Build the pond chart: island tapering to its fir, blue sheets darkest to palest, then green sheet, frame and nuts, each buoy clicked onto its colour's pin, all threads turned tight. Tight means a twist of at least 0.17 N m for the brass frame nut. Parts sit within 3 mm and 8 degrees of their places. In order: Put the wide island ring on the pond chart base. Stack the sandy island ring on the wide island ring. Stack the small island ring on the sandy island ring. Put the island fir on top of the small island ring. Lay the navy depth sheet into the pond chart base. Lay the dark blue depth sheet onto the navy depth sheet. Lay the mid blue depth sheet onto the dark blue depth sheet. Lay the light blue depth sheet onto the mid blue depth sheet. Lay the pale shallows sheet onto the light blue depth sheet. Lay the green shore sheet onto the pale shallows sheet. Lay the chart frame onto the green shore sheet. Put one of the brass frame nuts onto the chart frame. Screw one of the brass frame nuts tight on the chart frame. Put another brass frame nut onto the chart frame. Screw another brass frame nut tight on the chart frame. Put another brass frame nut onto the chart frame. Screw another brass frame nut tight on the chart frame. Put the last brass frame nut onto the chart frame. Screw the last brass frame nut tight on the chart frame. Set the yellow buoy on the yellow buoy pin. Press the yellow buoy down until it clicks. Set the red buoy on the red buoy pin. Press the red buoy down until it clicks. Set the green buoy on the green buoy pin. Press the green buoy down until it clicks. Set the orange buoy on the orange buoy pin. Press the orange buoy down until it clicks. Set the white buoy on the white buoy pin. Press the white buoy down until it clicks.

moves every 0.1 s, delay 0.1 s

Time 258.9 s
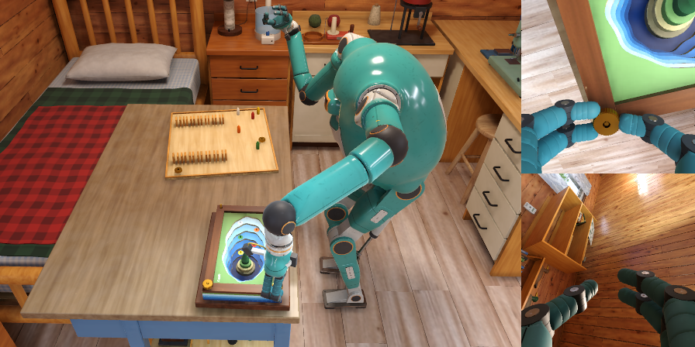C538 R508638688458445428587453485020t500480645i512518647m488518647e552725683 L508709414500600500542500591017t500518629i512484630m488484630e569634455

L500500500500507500500t500502500i500498500m500498500
L500500500500467500500t500504500i500497500m500497500
L500499500500449500500t500505500i500496500m500496500
L500499500499446500500i500494500m500495500
L500499500499447500500i500496500
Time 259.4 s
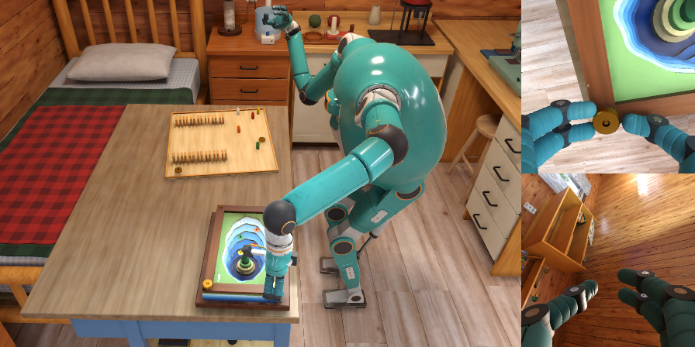C538 R508638688458445428587453485020t500480645i512518647m488518647e552725683 L508709414500600500515500599026t500522629i512480630m488480631e569634455

L500499500500446500500m500498500
L500499500500445500500
L499500500500446499500
L499500500499447499500
L500500500499445500500
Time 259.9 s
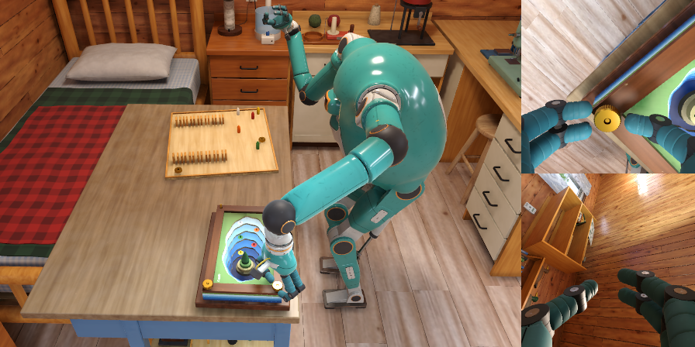C538 R508638688458445428587453485020t500480645i512518647m488518647e552725683 L508709414500600500424500566030t500524629i512477630m488477631e569634455

L500500500499445500500
L500500500500446500500
L500500500500446500500
L499500500499446500500
L499500500499445500500
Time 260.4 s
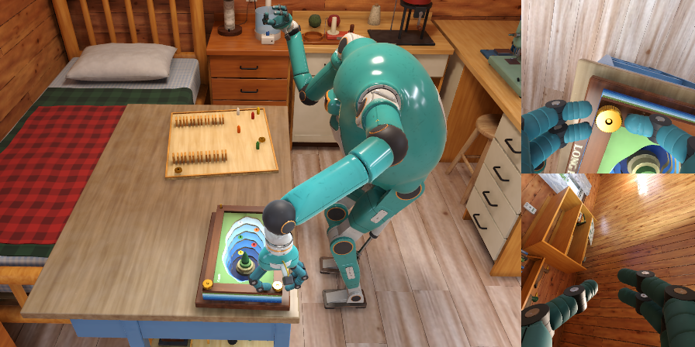C538 R508638688458445428587453485020t500480645i512518647m488518647e552725683 L508708414500600500405500470030t500524629i512477630m488477631e569634455

L500500500500445500500
L500499500500446500500
L500499500499446499500
L500500500499446499500
L500501500500446500500
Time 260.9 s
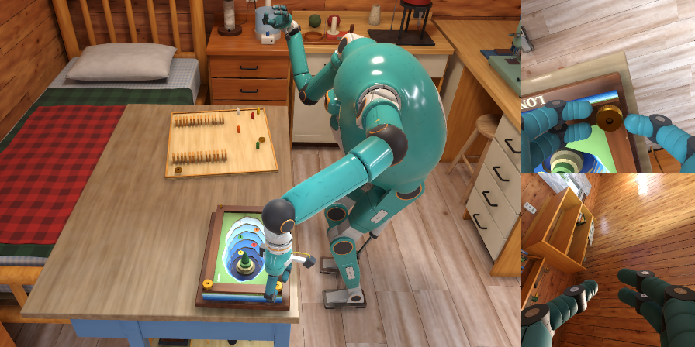C538 R508638688458445428587453485020t500480645i512518647m488518647e552725683 L508708414500600500476500403030t500524629i512477630m488477631e569634455

L500500499500445500500
L499500499499445500500t500498500m500501500
L500501500499446500500t500496499i500502499m500502499
L500502501500446500500t500499500i500500501m500501500
L500501500500446500500t500498500i500501500m500501500
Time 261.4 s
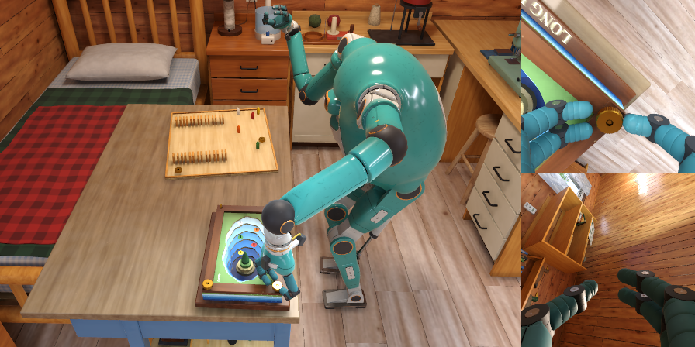C538 R508638688458445428587453485020t500480645i512518647m488518647e552725683 L508709414500600500571500429027t500522629i512478630m488478630e569634455

L500500500500446500500t500497499i500502499m500502499
L500499500499445500500t500496498i500504498m500503498
L500500500499449500500
L499500500500469500500t500496498i500503499m500503499
L499500500500489500500i500502500
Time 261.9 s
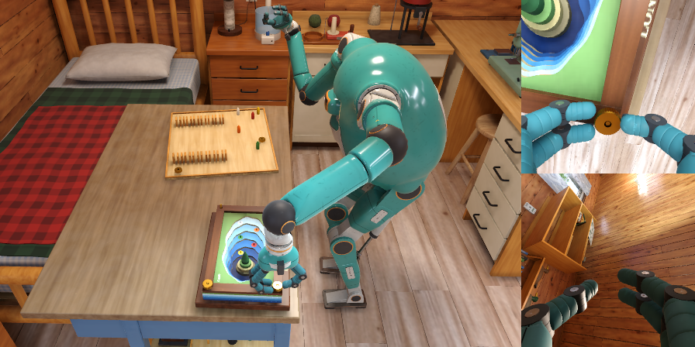C538 R508638688458445428587453485020t500480645i512518647m488518647e552725683 L508709414500600500599500517022t500520628i512481629m488481629e569634455

L499500501500498500500m500502500
Lt500496499i500502500m500502500
hold
Lt500496499m500502500
Lt500498500i500500501m500500501
Lt500501500i500497501m500498501
Lt500504501i500496501m500496501
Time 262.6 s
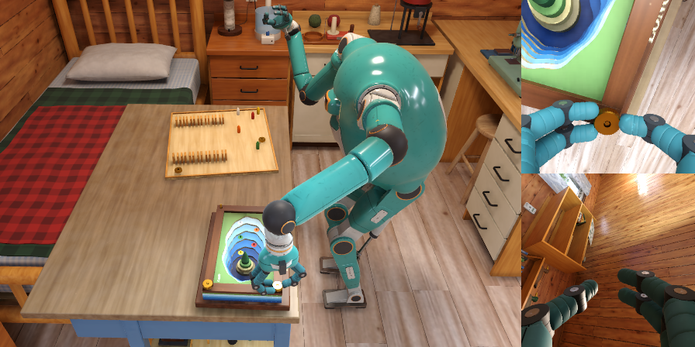C538 R508638688458445428587453485020t500480645i512518647m488518647e552725683 L508709414500600500598500521019t500519628i512483629m488483629e569634455

Li500496501m500496501
Lt500503501
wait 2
Lt500499500
Lt500499500
hold
L500499499
Lt500496500i500504500m500504500
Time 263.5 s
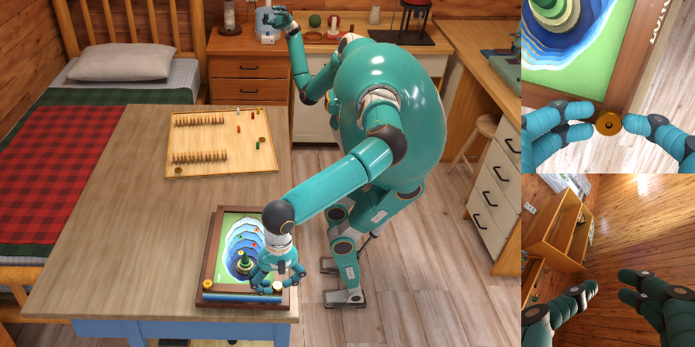C538 R508638688458445428587453485020t500480645i512518647m488518647e552725683 L508709414500600500598500521026t500522630i512479630m488479630e568634455

L499499500t500495500i500505500m500505500
Lt500498500i500505500m500505500
Lt500501499i500505500m500505500
Li500505500m500505500
Li500505500m500501500
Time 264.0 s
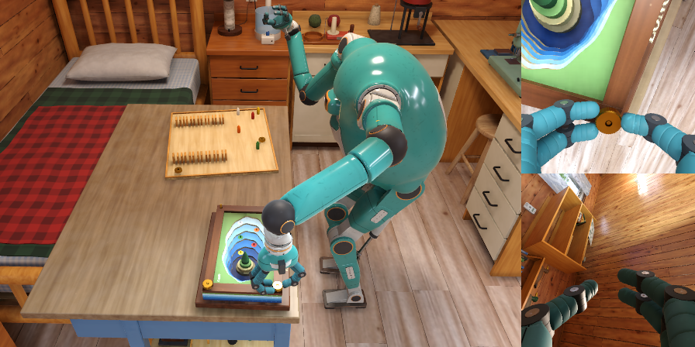C538 R508638688458445428587453485020t500480645i512518647m488518647e552725683 L508708414500600500598500521020t500521630i512484630m488484631e568635455

Li500505500m500499500
Lt500497500i500500499m500501500
Lt500495499i500501499m500503499
Lt500495498
hold
Li500502499
Lt500496498i500503498m500504498
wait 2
L500500500500522500500
L500500500500545500500
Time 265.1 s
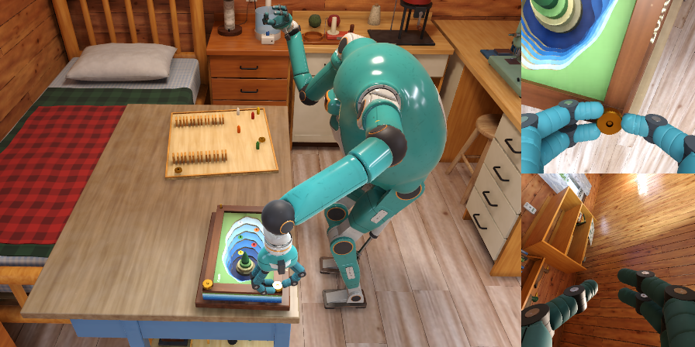C538 R508638688458445428587453485020t500480645i512518647m488518647e552725683 L508708414500600500598500521017t500521630i512488630m488486630e568635455

L500499500500553500500m500503499
L500499500501554500500t500495498
L499500499501555500500m500504499
L499500499501555500500t500494497i500504498m500504498
L499499500500554501500
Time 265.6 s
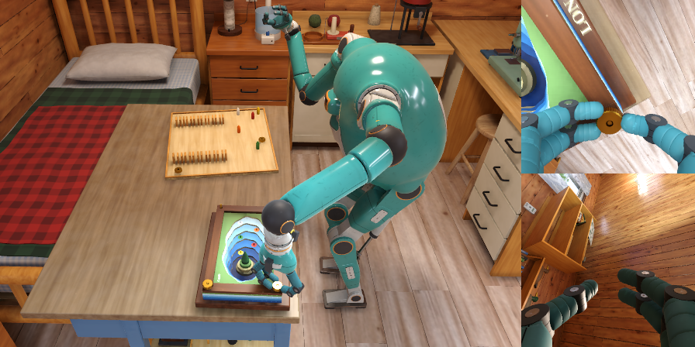C538 R508638688458445428587453485020t500480645i512518647m488518647e552725683 L508709414500600500575500433017t500520630i512487630m488486631e568635455

L499499500500555501500
L499499499500555500500
L498499499501555500500
L498499500501555500500
L498499500500554500500
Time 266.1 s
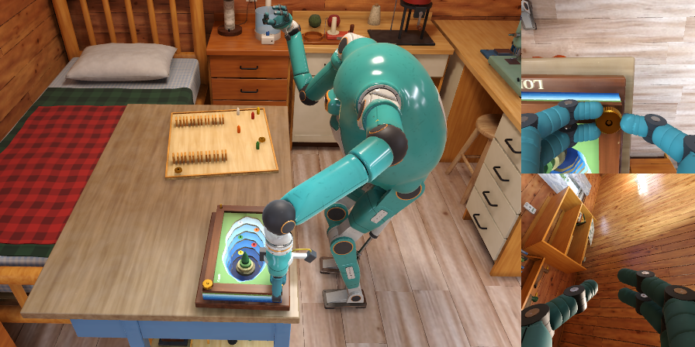C538 R508638688458445428587453485020t500480645i512518647m488518647e552725683 L508709414500600500482500402016t500520629i512487630m488486631e568634455

L498499500500554500500
L498499501501555501500
L498499501501555501500
L498499501500554500500
L498499501500555500500
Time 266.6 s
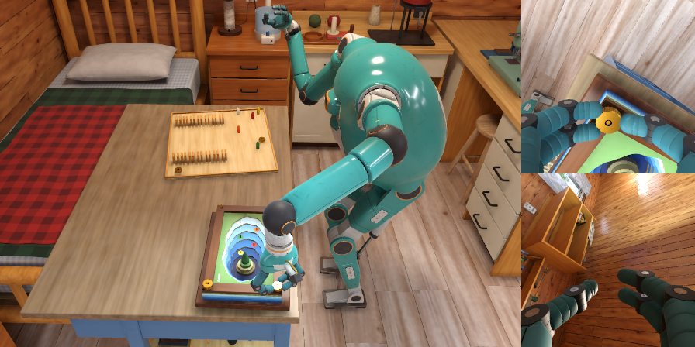C538 R508638688458445428587453485020t500480645i512518647m488518647e552725683 L508709414500600500407500463016t500519629i512487630m488486631e568634455

L498499501501555500500
L498499501501555501500
L498499502501555501500
L499499502500554500500
L499499501500555500500
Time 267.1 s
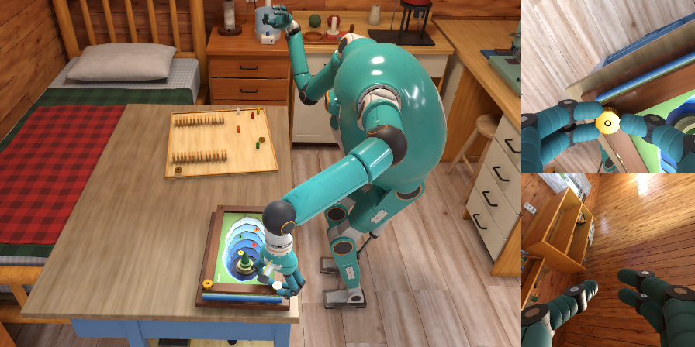C538 R508638688458445428587453485020t500480645i512518647m488518647e552725683 L508709414500600500420500560016t500519629i512487631m488485631e568634455

L499499501501555500500
L499499501501555500500
L499499501501554500500
L499499501501554500500t500497499i500504498
L499499501501554500500t500499499i500501499m500502499
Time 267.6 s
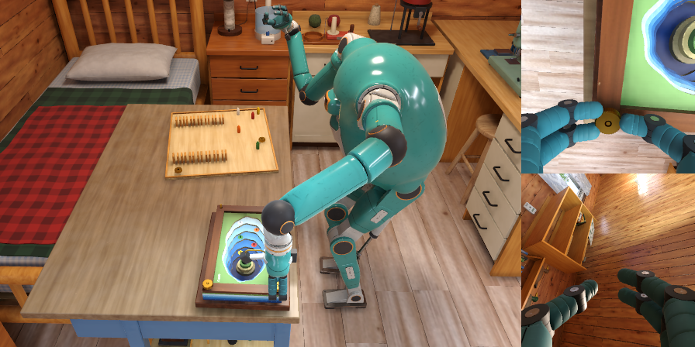C538 R508638688458445428587453485020t500480645i512518647m488518647e552725683 L508709414500600500510500599016t500519629i512487630m488485631e568635455

L500499501500547501500t500501500i500499500m500499500
L500499501500509500500t500502499i500497500m500497500
L500499500500468499500t500503499i500496500m500496500
L500499500500450500500t500504500i500495500m500496500
L500499500499446500500i500492500m500494499
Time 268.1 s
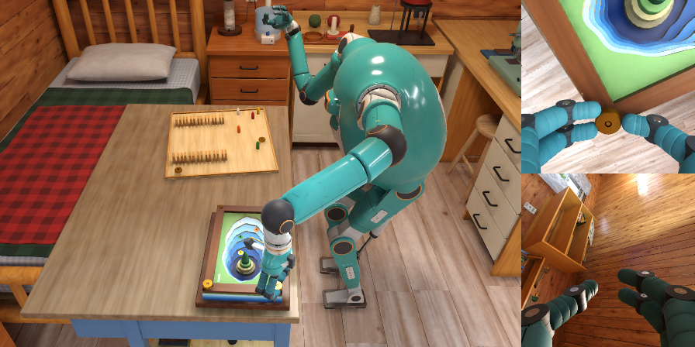C538 R508638688458445428587453485020t500480645i512518647m488518647e552725683 L508708414500600500544500590022t500522629i512485630m488482631e568635455

L500499500499445500500t500501500i500494500
L500500500500446500500m500497500
L501500500500446500500
L501501500499446499500
L500500500499445500500
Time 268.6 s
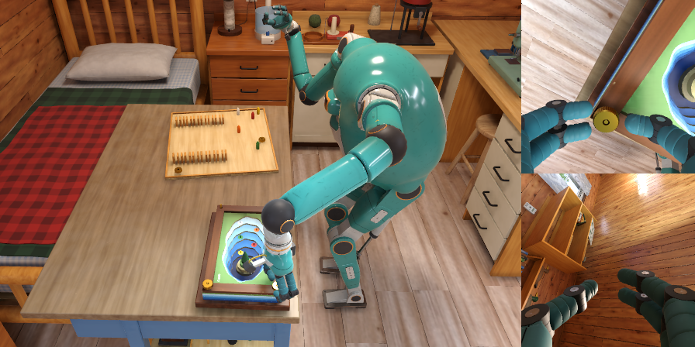C538 R508638688458445428587453485020t500480645i512518647m488518647e552725683 L508708414500600500447500585030t500524629i512477631m488477631e568634455

L500500500500446500500
L500500499500446500500
L500501499499446500500
L500500500499446500500
L500499501500446500500
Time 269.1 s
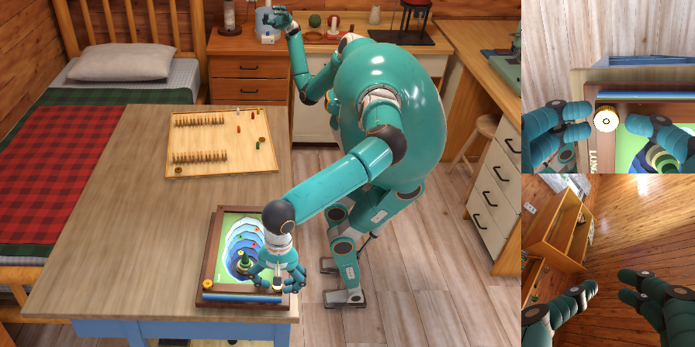C538 R508638688458445428587453485020t500480645i512518647m488518647e552725683 L508708414500600500400500499030t500524629i512477631m488477631e568634455

L500500500500446500500
L501500499500446499500
L500500500500446499500
L500500500499445500500
L501501500499445500500
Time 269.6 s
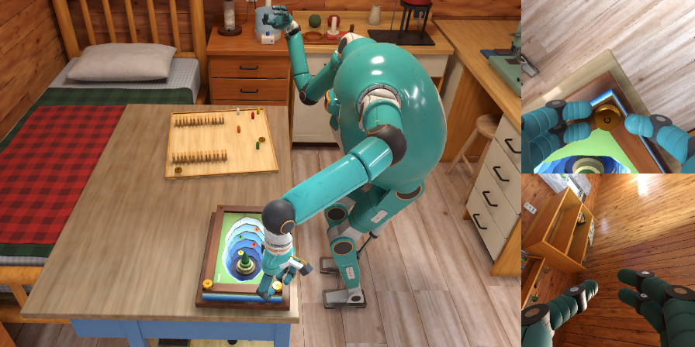C538 R508638688458445428587453485020t500480645i512518647m488518647e552725683 L508708414500600500448500415030t500524629i512477631m488477631e568634455

L501500500499446500500
L500501500500445500500
L499501500500445500500t500499501
L500501500500446500500t500496499i500502499m500502499
L500501500500446500500t500498500i500501500m500502500
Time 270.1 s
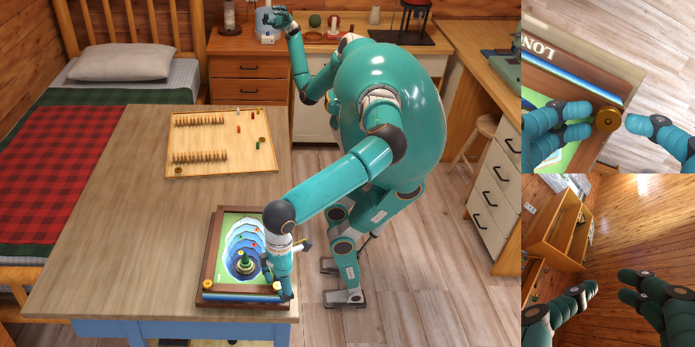C538 R508638688458445428587453485020t500480645i512518647m488518647e552725683 L508708414500600500547500412030t500524629i512477631m488477631e568634455

L500500500500446500500t500498500i500501500
L500500500499446499500t500498500i500503500m500503500
L500500500499445499500t500497500i500505500m500505500
L500500500500450500500t500497500m500505500
L500500500500469501500t500502500i500505500m500505500
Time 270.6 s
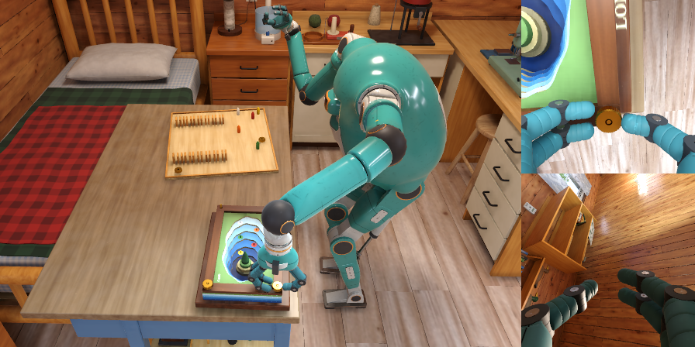C538 R508638688458445428587453485020t500480645i512518647m488518647e552725683 L508709414501600500600499494023t500521629i512481630m488480631e568634455

L499500501500488500500i500505500m500505500
Li500505500m500505500
L500500500i500505500m500501500
Li500492500m500493500
Li500490500m500491499
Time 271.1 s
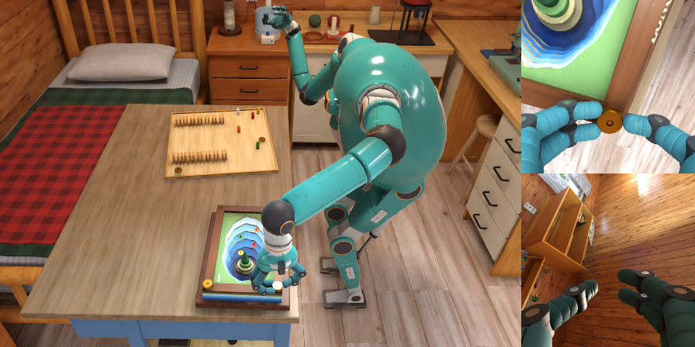C538 R508638688458445428587453485020t500480645i512518647m488518647e552725683 L508708414500600500598500522020t500523629i512487631m488486631e568634455

Li500489499
Li500497500m500497500
hold
Lm500501500
Li500501500m500501500
Li500501500
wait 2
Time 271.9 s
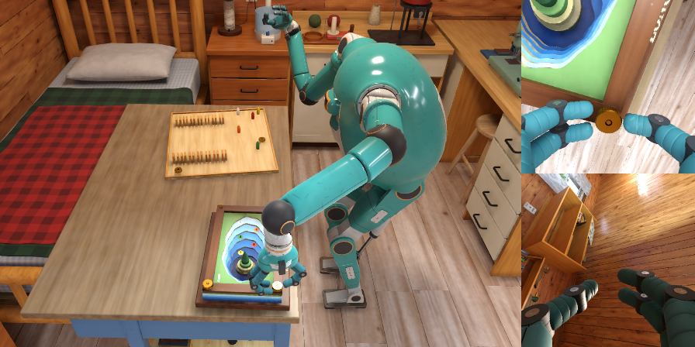C538 R508638688458445428587453485020t500480645i512518647m488518647e552725683 L508708414500600500598500522027t500523629i512479630m488478630e568634455

Lt500496500i500504500m500504500
Lt500495500i500505500m500505500
Li500505500m500505500
Lt500502500i500505500m500505500
Li500505500m500505500
L500501500i500505500m500500501
